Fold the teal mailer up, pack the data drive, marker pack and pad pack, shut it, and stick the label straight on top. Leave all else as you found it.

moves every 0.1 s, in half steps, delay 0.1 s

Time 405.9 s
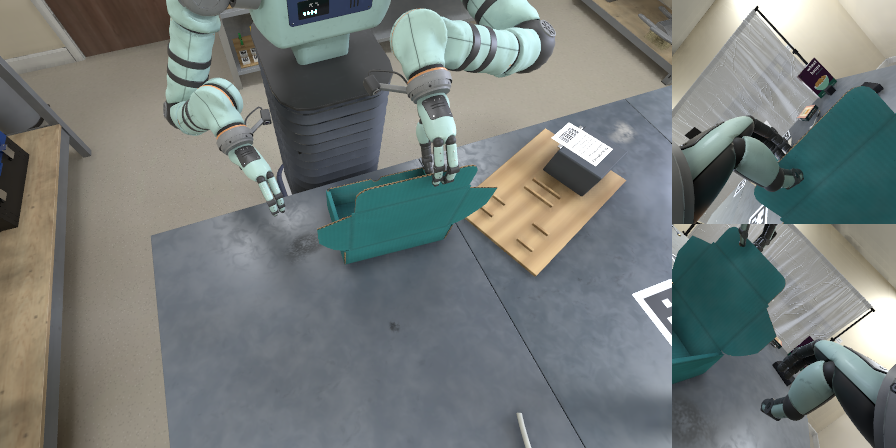C561 R469638339523588459545453424040t512513604i518566605m503565605e404653415 L537610335511590459476543587020t513479605i517446606m503446605e589606405

Lt500495500i500506500m500505500
Lt500495500i500506500m500505500
Lt500495500i500506500m500505500
Lt500495500i500505499m500505500
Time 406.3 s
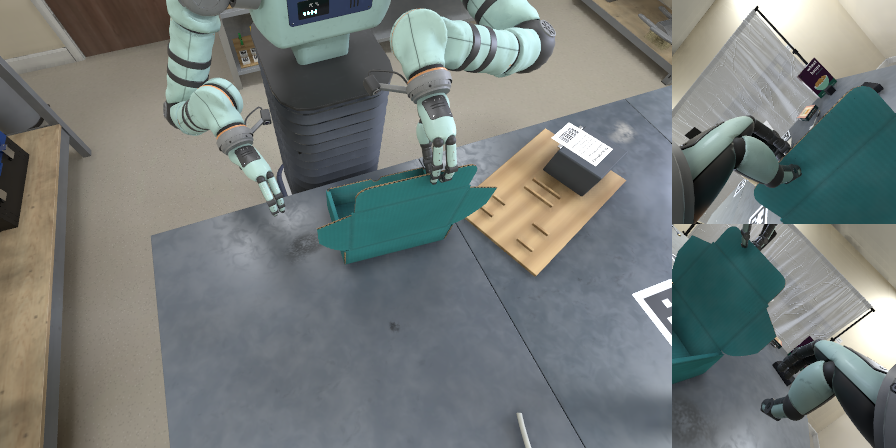C561 R469638339523588459545453424040t512513604i518566605m503565605e404653415 L537610335511590459476543587008t513473605i517453606m503452605e589606405

Lt500495500i500504499m500505500
Lt500496499i500504499m500501500
Lt501486495i499510496m501503498
Lt503477489i498517492m501506495
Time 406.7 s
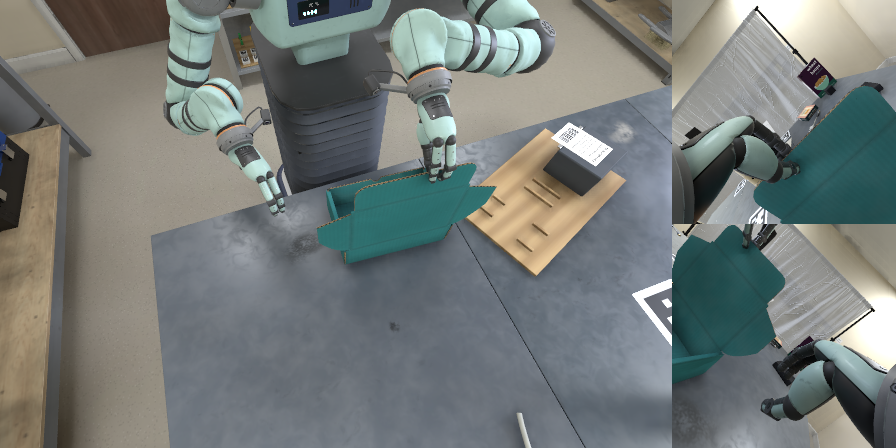C561 R469638339523588459545453424040t512513604i518566605m503565605e404653415 L537610335511591459476543587001t513470605i518456606m503456606e589606405

Lt503474487i498519491m501508495
Lt503474487m500508495
Lt503475488m500508496
hold
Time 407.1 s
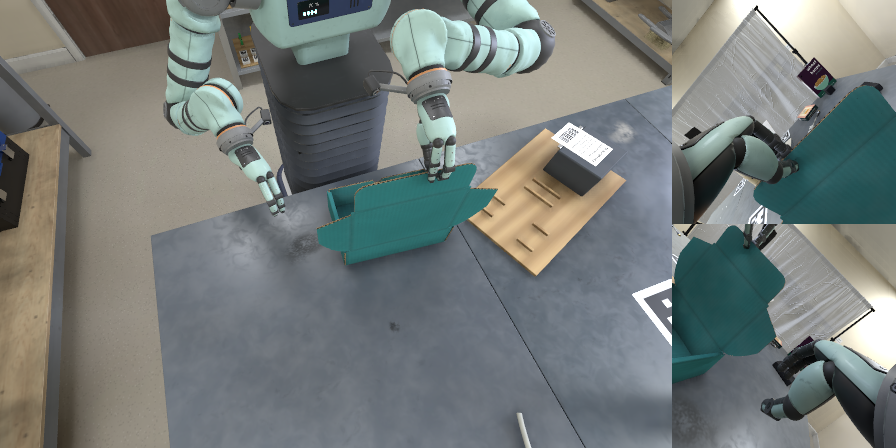C561 R469638339523588459545453424040t512513604i518566605m503565605e404653415 L537611334511591459476542587000t513468604i518458605m504457604e589606405

hold
L501496504493500498500
L502498506489500497500
L500498506487500497500
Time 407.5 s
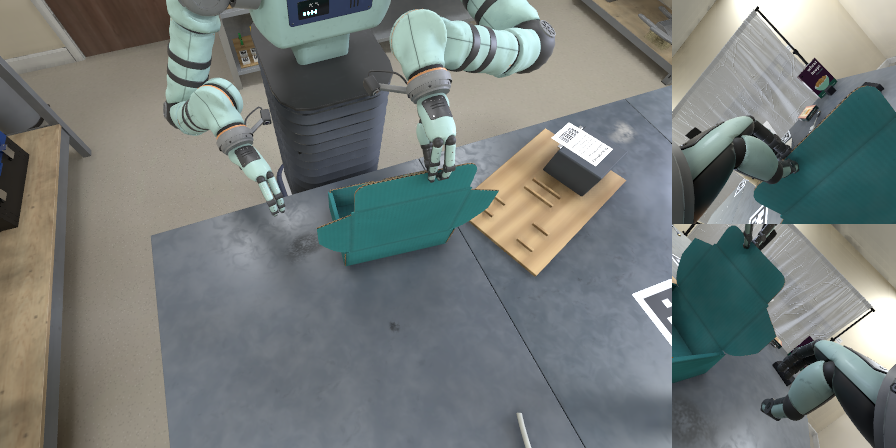C561 R469638339523588459545453424040t512513604i518566605m503565605e404653415 L537611335512590458476544586000t513468604i518459605m504457605e589607405

L500498508484500496500
L501498510482502495500
L499500511480502495500
L499502511480500495500
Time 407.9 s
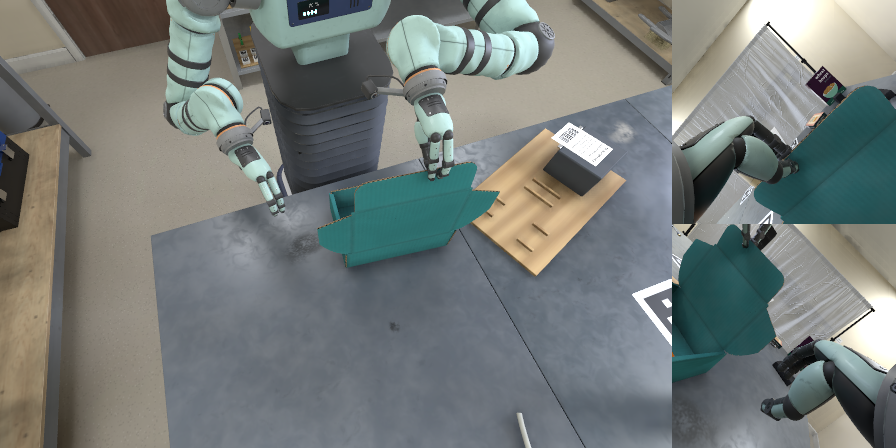C561 R469638339523588459545453424040t512513604i518566605m503565605e404653415 L537611335514584448478554581000t513469604i518459605m504457605e591609407

L499502511482500495500
L497502513484500496500e508504506
L496502516484500496500
L496502516484500496500
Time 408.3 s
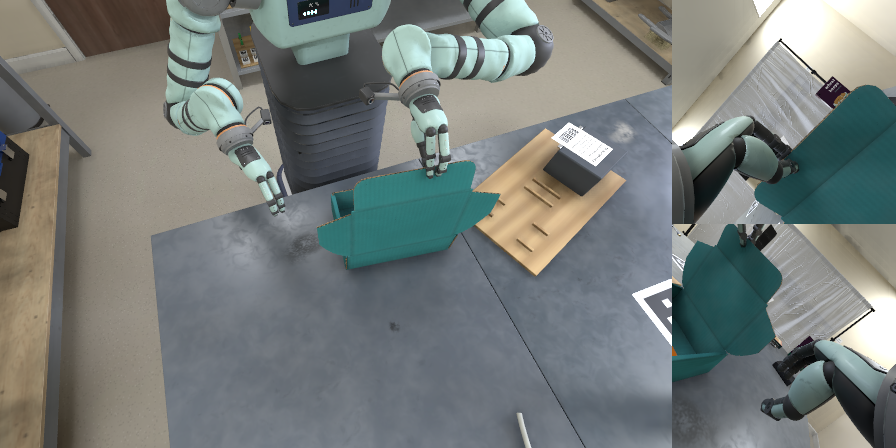C561 R469638339523588459545453424040t512513604i518566605m503565605e404653415 L537611337517576437480565573000t513469604i518459605m504457605e592611409

L498504515486500495500
L499502511491500496500
hold
hold
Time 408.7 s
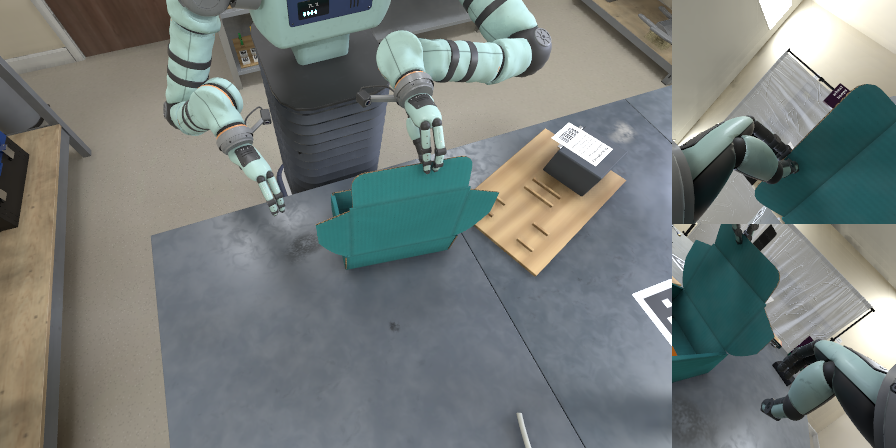C561 R469638339523588459545453424040t512513604i518566605m503565605e404653415 L536612340519570431481571568000t513469604i518459605m504457605e593613411

L500502506
L499504511t505474487
L499506511498502501500
L499510511
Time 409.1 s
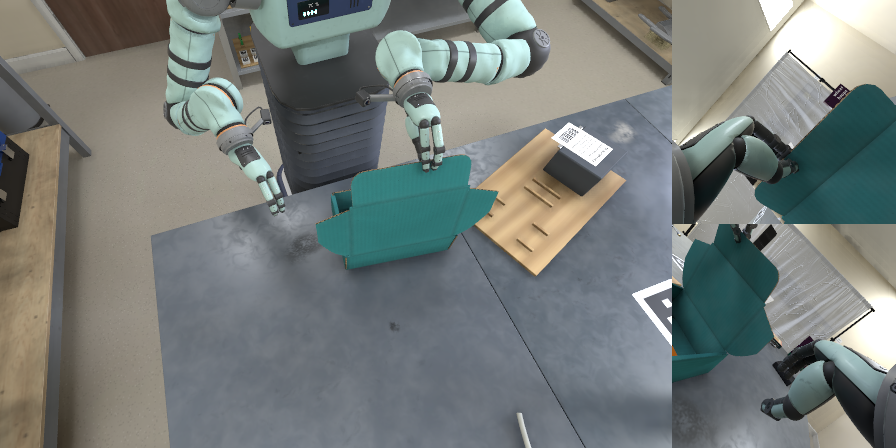C561 R469638339523588459545453424040t512513604i518566605m503565605e404653415 L536612341519569431482572567000t513468604i518459605m504457605e592614411

L499512511493500498500
L498516509489500497500
L500520508486500495500
L500522508484500496500
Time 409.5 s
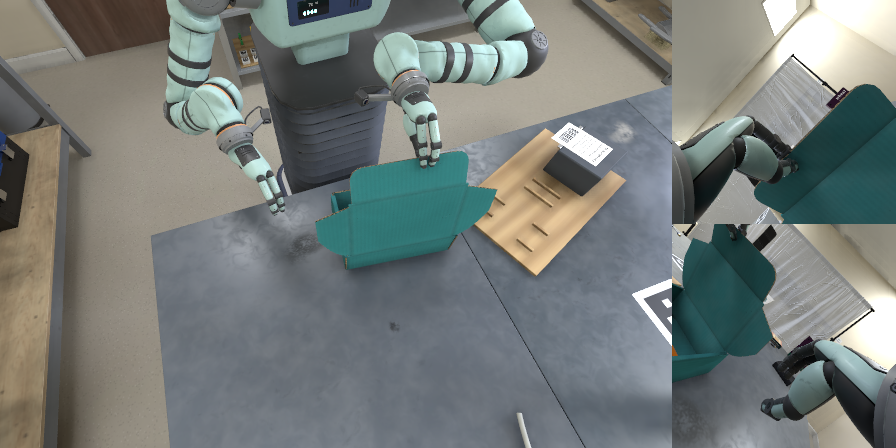C561 R469638339523588459545453424040t512513604i518566605m503565605e404653415 L535614344519566427482576563000t513468604i518458605m504457605e593616413

L500524506484500496500e504506507
L500524506484500494500t504477489i498518491m500509495
L498524507484500494500
L498524509484500496500
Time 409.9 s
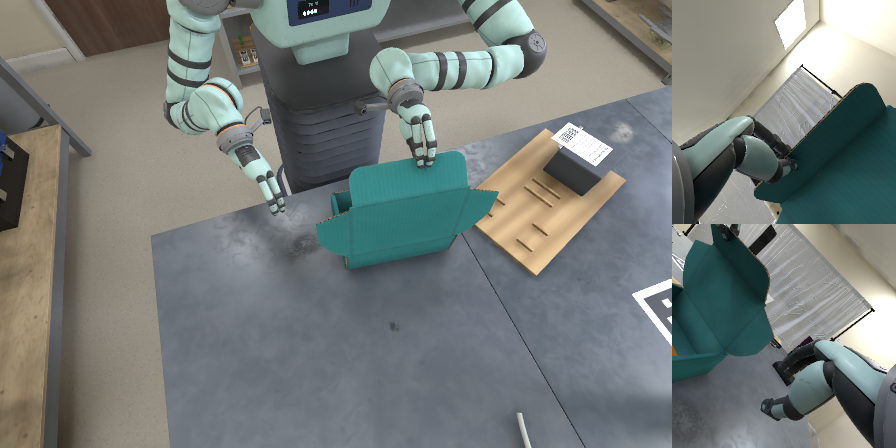C561 R469638339523588459545453424040t512513604i518566605m503565605e404653414 L535617346521555419485584553000t513467603i518458605m504456605e594618415

L500522506482500496500
L499522504482500496500
L501522502484500496500
L500522500486500495500
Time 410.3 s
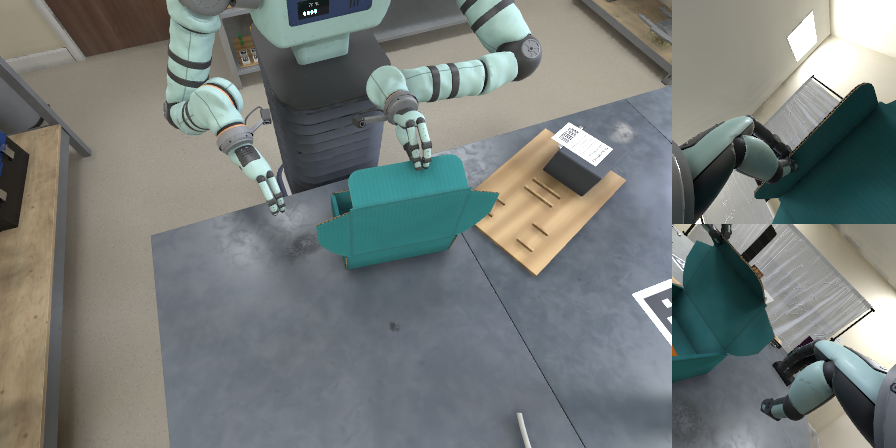C561 R469638339523588459545453424040t512513604i518566605m503565605e404653414 L534621347523543412488590541000t513467604i517458605m504457605e593621417

L500520500486500495500
L500520500487500497500e496504499
L500518500489500497500
L500516500489500497500
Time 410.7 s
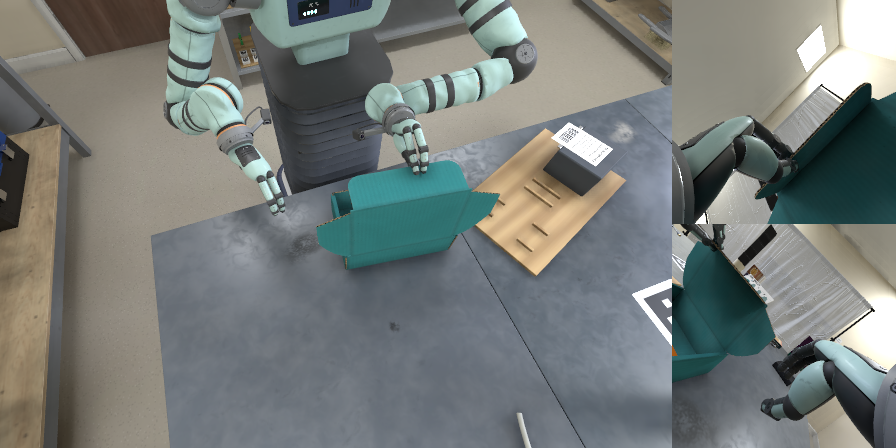C561 R469638339523588459545453424040t512513604i518566605m503565605e404653414 L534624347524533408491595531000t513468604i517458605m504457604e592623417

L502518499491500496500
L501516498491500498500
L499512498496500499500t504475487
hold
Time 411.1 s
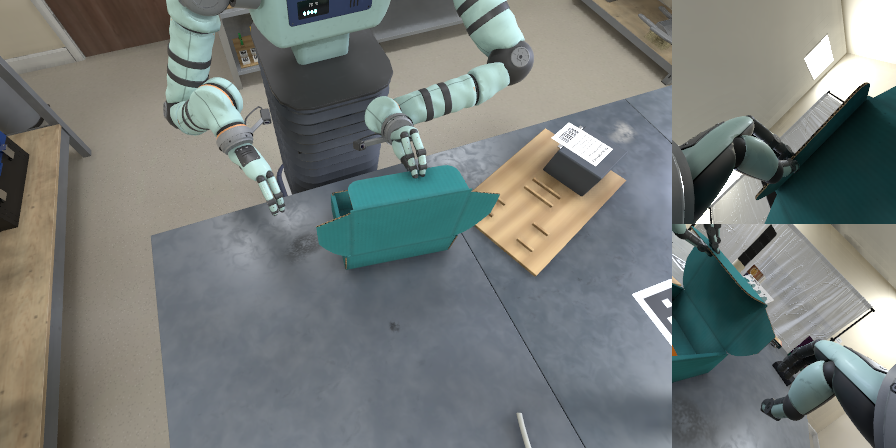C561 R469638339523588459545453424040t512513604i518566605m503565605e404653415 L534627347525522406494598521000t514468604i517459605m504457604e591625417

hold
hold
L500498500500500500500
hold
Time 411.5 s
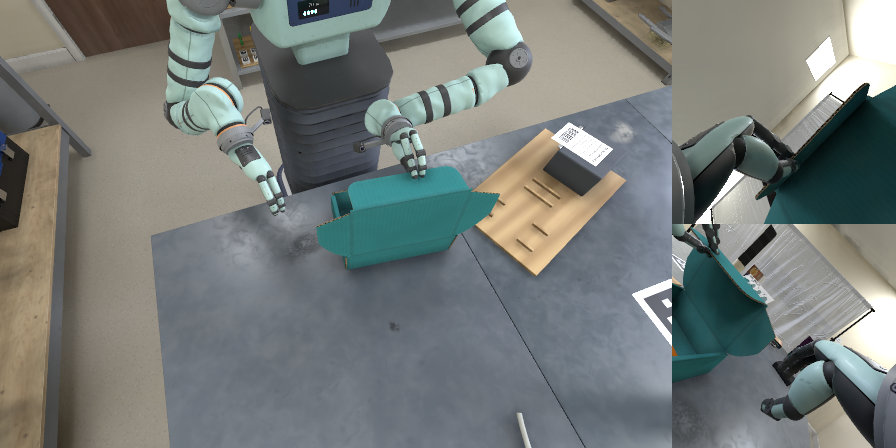C561 R469638339523588459545453424040t512513604i518566605m503565605e404653414 L534627347525520405495598520000t514468604i517458605m504457604e591625417

L500500500
hold
L501498502500500500500
hold
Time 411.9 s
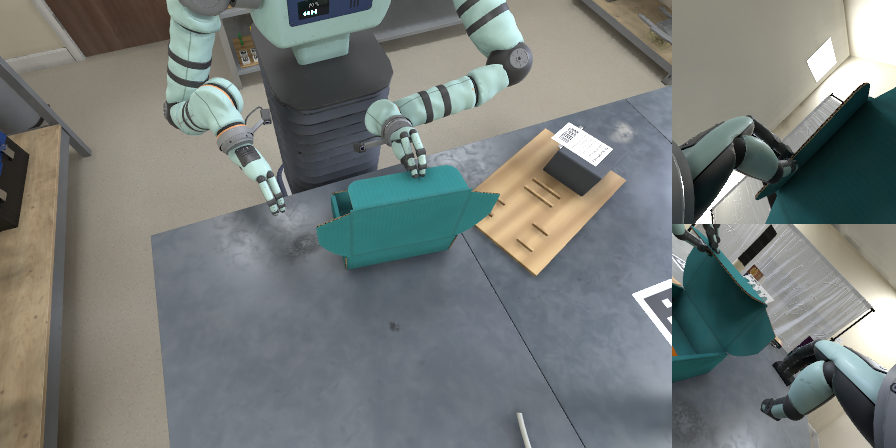C561 R469638339523588459545453424040t512513604i518566605m503565605e404653415 L534627348524519405495598519000t514468604i517459605m504457604e591625417

L500500500
hold
Lt502482492i499512494m500506497
Lt501495498i500504498m500502499
Lt500501500i500499500m500499500
Lt500501500i500499500m500498500
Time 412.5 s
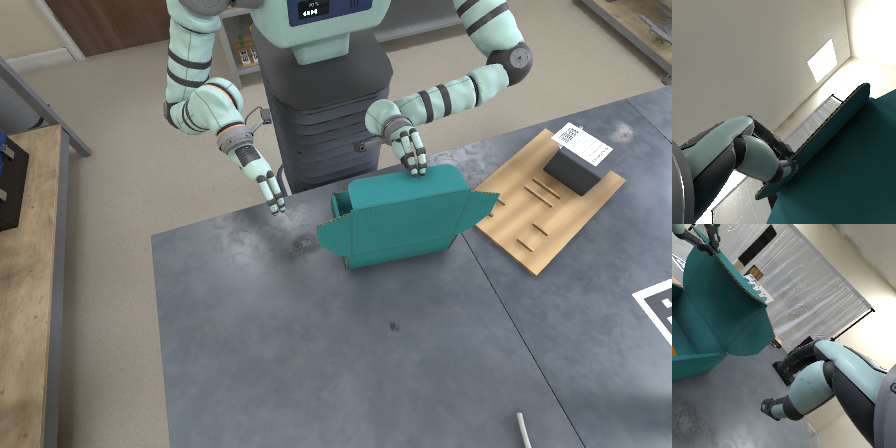C561 R469638339523588459545453424040t512513604i518566605m503565605e404653415 L534627348524519405495598518000t514469604i518458605m504457604e591625418

Lt500501500i500498500m500498500
Lt500502500i499499500m500498500
Lt500506500i499493500m500494500
Lt500511501i500484500m500489500
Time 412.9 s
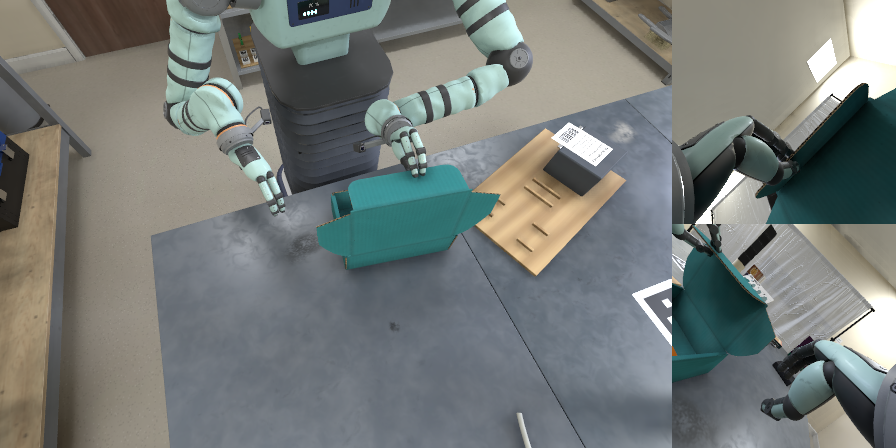C561 R469638339523588459545453424040t512513604i518566605m503565605e404653415 L534627348524519405495598519004t514470604i518454606m504454605e591625418

Lt499516500i500479497m499483499
Lt499518500i500476496m499478498
Lt499519500i500480498m499476497
Lt500519500i500485501m499472496
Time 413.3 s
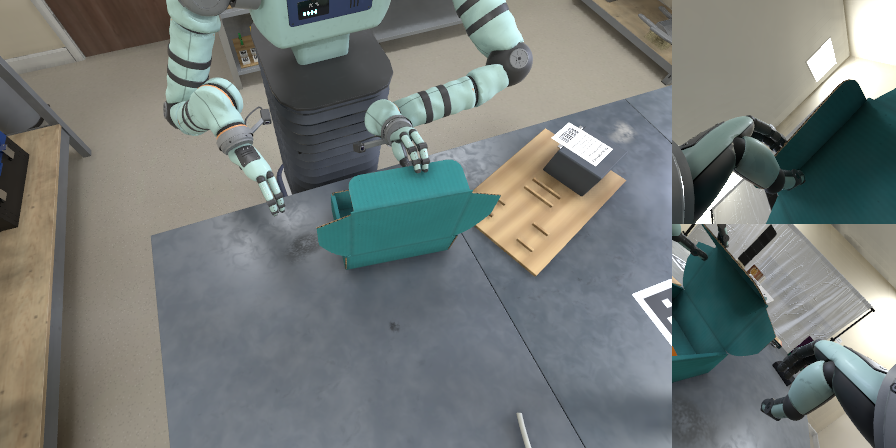C561 R469638339523588459545453424040t512513604i518566605m503565605e404653415 L534627347524520405495598519038t513485605i517434604m504435604e591625417

Lt500518499i500487502m499475495
Lt500514498i500489500m500486500
Li500493499m500499504
Li500496498m501505504
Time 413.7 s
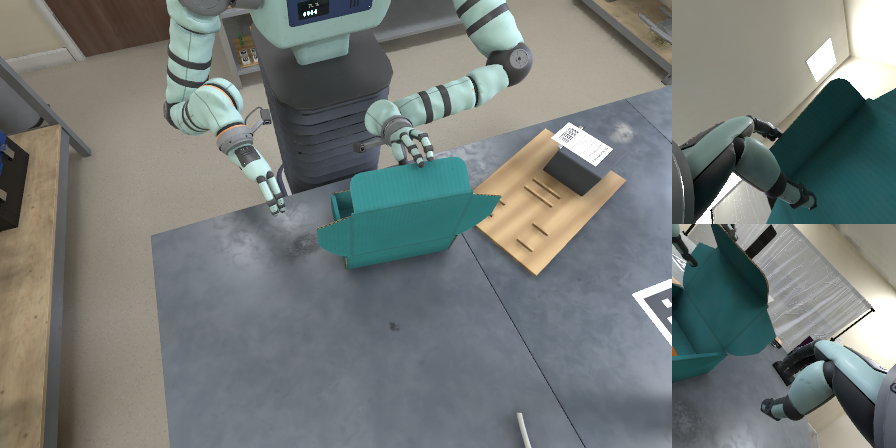C561 R469638339523588459545453424040t512513604i518566605m503565605e404653415 L534627347524520405495598519081t512507604i518412605m503405601e591625417

Li500499500m500506503
hold
hold
hold
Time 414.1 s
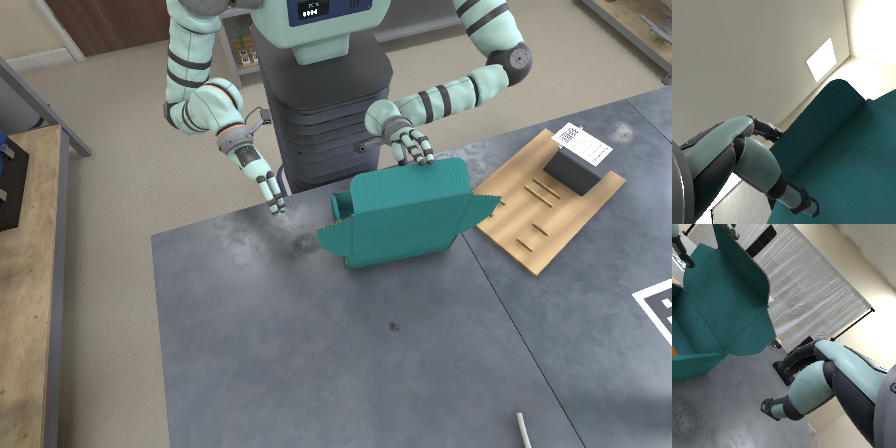C561 R469638339523588459545453424040t512513604i518566605m503565605e404653415 L534627347525520405495598519081t512510603i517410604m503410605e591625418

Li500501500
hold
hold
hold
hold
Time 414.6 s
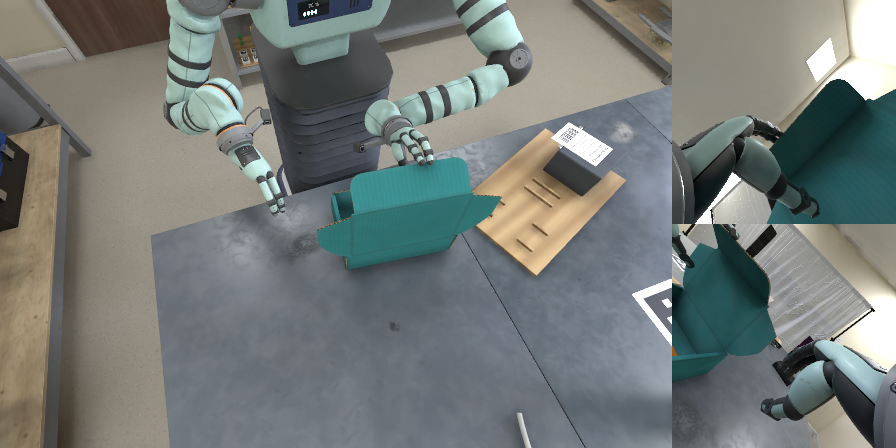C561 R469638339523588459545453424040t512513604i518566605m503565605e404653415 L534627347525520405495598519081t512510603i518411604m503411605e591625418

hold
hold
Li501501500
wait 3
Li500503501
Li499504501
Li499506502
Li499507502
Li500508502
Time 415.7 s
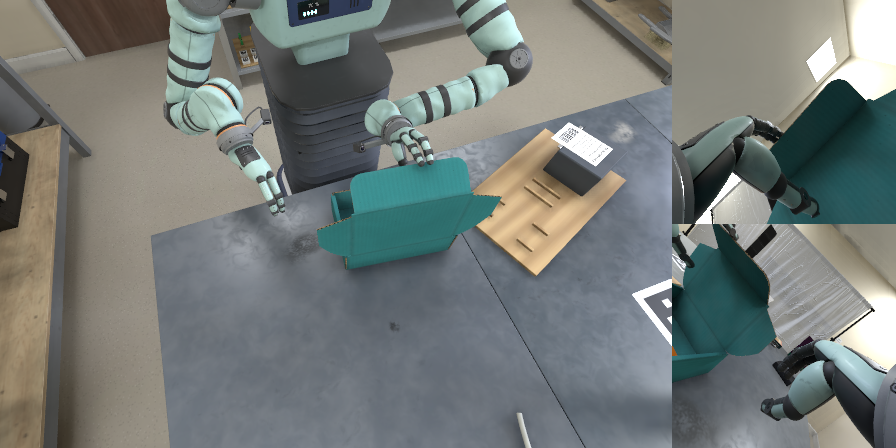C561 R469638339523588459545453424040t512513604i518566605m503565605e404653415 L534627347525520405495598519081t512510603i518414605m503411605e591625418

hold
Li500506501
hold
hold
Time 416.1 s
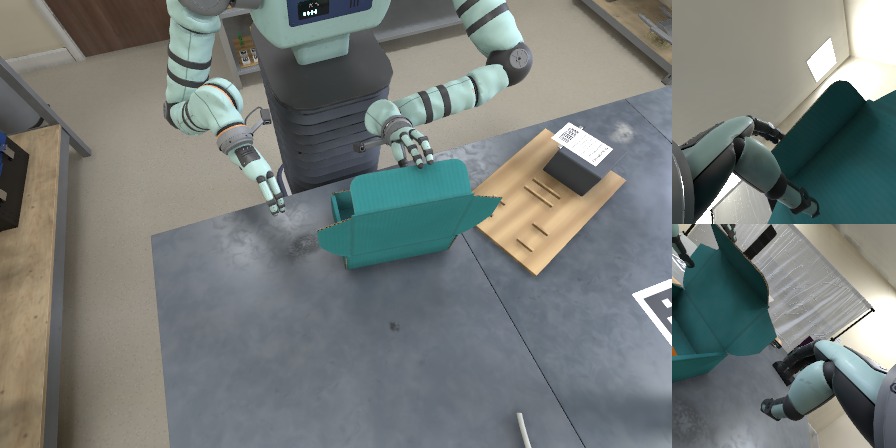C561 R469638339523588459545453424040t512513604i518566605m503565605e404653415 L534627347524520405495598519081t512510603i518419606m503411605e591625418

Li499504501
hold
Li500504501
Li500505501
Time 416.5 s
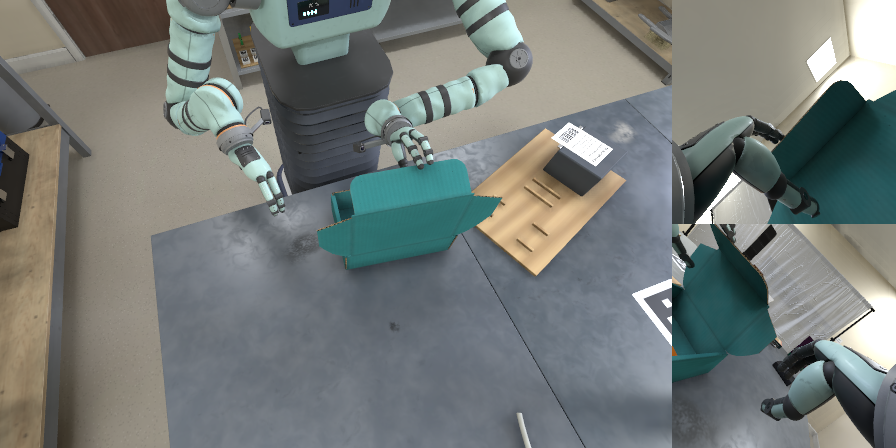C561 R469638339523588459545453424040t512513604i518566605m503565605e404653415 L534627347525520405495598519081t512510603i517420606m503411605e591625418

Li500504501
hold
Li500501500
hold
Li500500499
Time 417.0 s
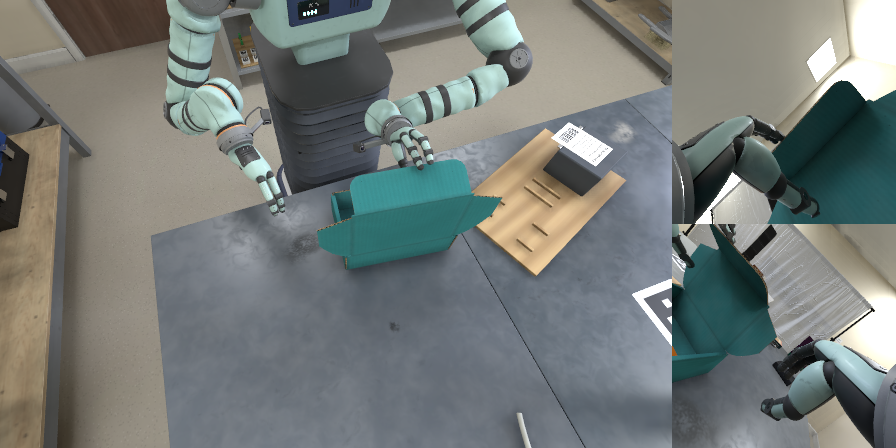C561 R469638339523588459545453424040t512513604i518566605m503565605e404653415 L534627347525520405495598519081t512510603i517422607m503411605e591625418

hold
Li500501500
L500498500502500501500i500501501
L502498499504500501500i500502501
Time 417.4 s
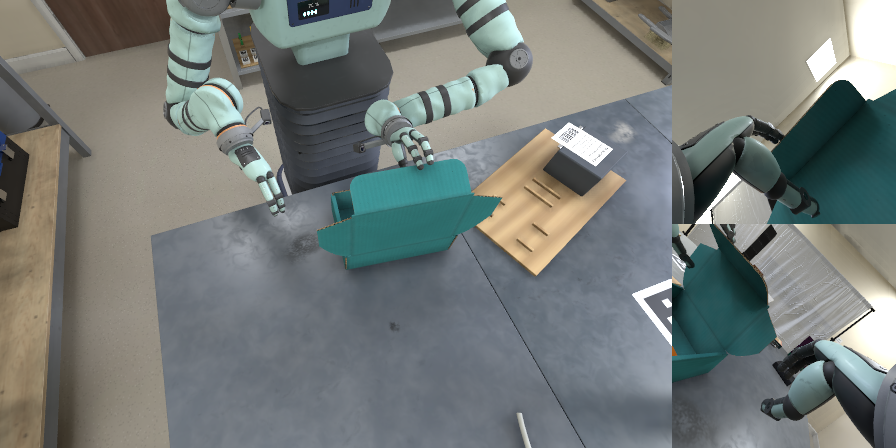C561 R469638339523588459545453424040t512513604i518566605m503565605e404653415 L534627347525520405495598519081t512510603i517421606m503411605e591625418

L502496499
L500492500i500501500
L501490502
L501488502i500499500
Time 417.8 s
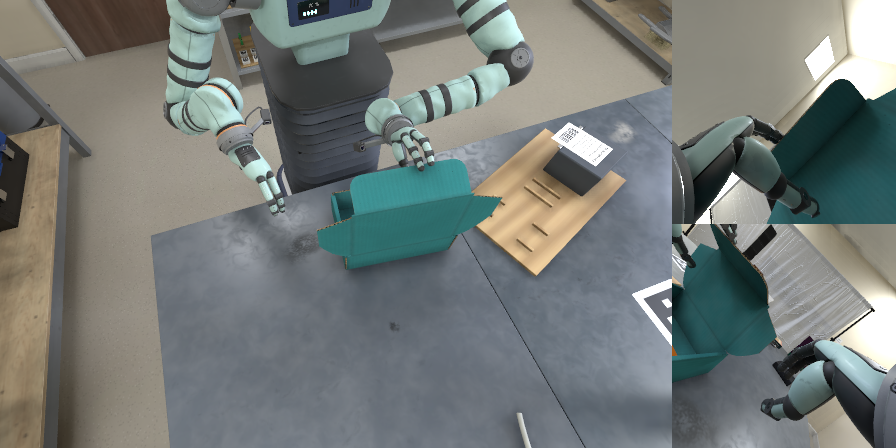C561 R469638339523588459545453424040t512513604i518566605m503565605e404653415 L534627347525522406494598521081t512510603i517421606m503411605e591625417

L501488502
L501488502
L501486502i500497499
L501486502i500493498
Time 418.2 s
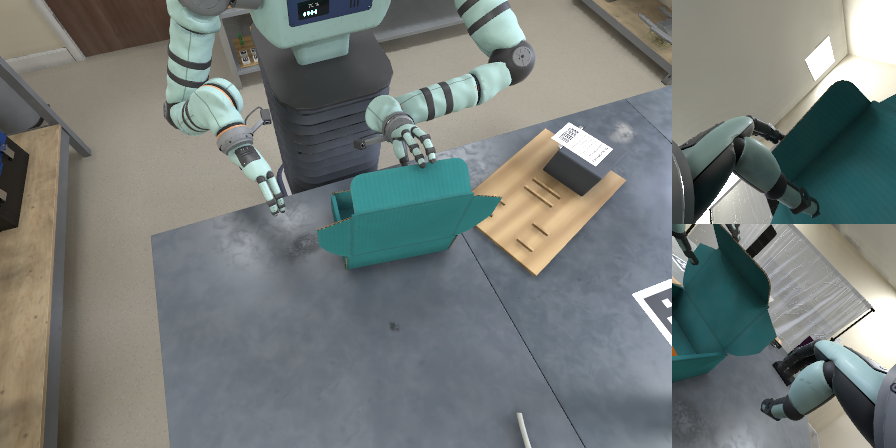C561 R469638339523588459545453424040t512513604i518566605m503565605e404653415 L534625347524522406494598521081t512510603i517420606m503411605e592624417

L501488502i500492498
L501490502i500494499
L501490502i500497499
L501490502
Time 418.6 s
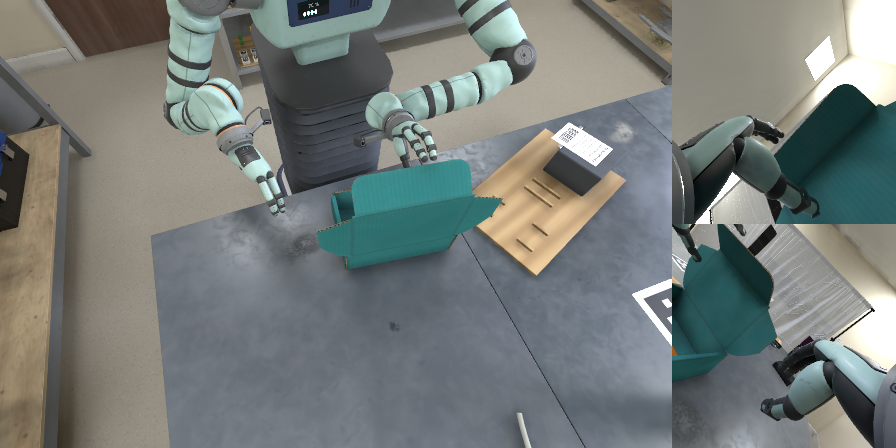C561 R469638339523588459545453424040t512513604i518566605m503565605e404653415 L534623347524522406494598521081t512510603i518411604m503411605e592623417

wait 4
L501496502
hold
B497501498
B486506490
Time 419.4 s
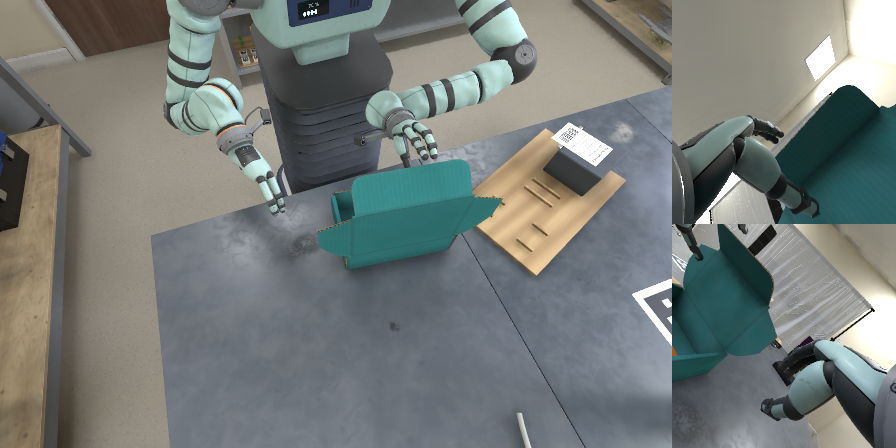C561 R469638339523588459545453424040t512513604i518566605m503565605e404653415 L534622346524522405494598521081t512510603i518411604m503411605e592623417

B472512480
B461516473
B457518470
B461517473
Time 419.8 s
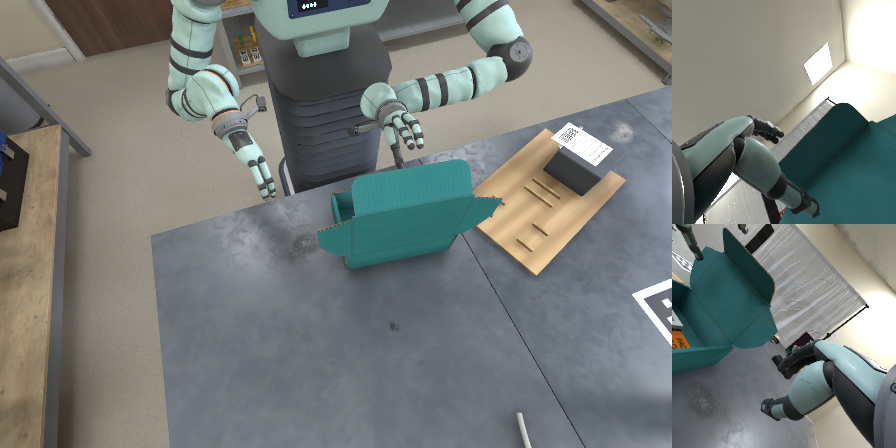C561 R463639351521588458541453422040t512513604i518566605m503565605e402653432 L529622355519522404496598521081t512510603i518411604m503411605e590623423

B472512480
L504506484502500501500 B487505490
hold
hold
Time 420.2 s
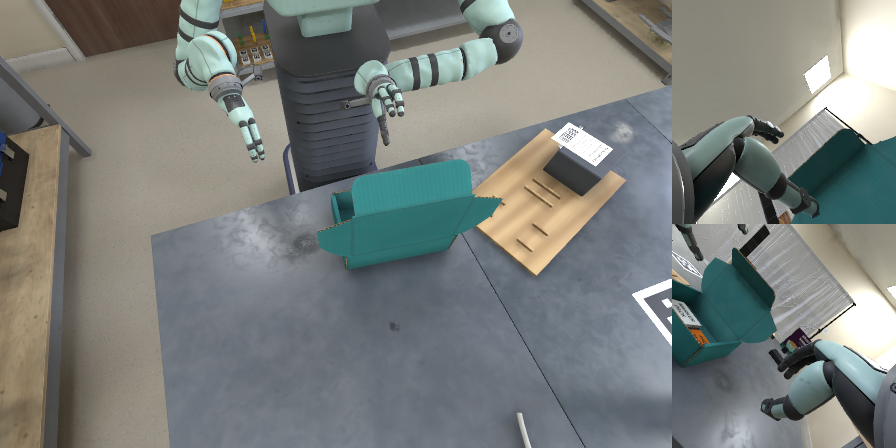C561 R457637369518588456536452420040t512513604i518566605m503565605e402653450 L523621369513521403497598521081t512510603i518411604m503411605e588623430

hold
hold
hold
L502496506
